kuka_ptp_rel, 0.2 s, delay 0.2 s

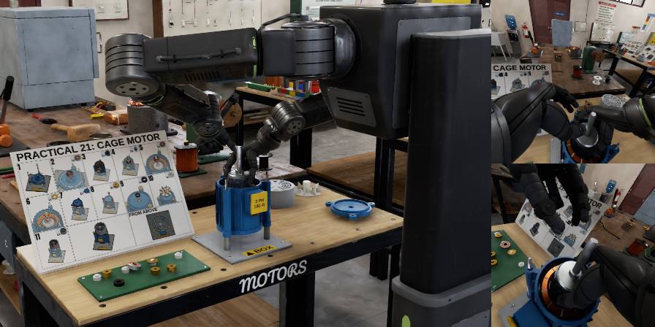R joints 64 22 -95 94 35 -43 79, 491 80 932, -13 35 -93, 94 35 0, 52, tips 12 7 105, 20 71 106, 4 72 105, -9 36 47, -18 35 43. L joints 87 60 -118 121 8 -26 136, 489 116 1027, 7 -71 -70, -100 -10 0, 30, tips 13 -18 104, 20 -61 105, 5 -60 105, -8 -34 55, -18 -33 50. Torso joints 841. Base. Camera -808 933 1412, 80 -54 -27, -56 -83 -1

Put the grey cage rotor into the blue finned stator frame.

R: PTP_REL {A1 -0.45, A2 -0.13, A3 -0.03, A4 -0.52, A5 -0.35, A6 0.38, A7 -0.09}
R: GRIP(37.3)
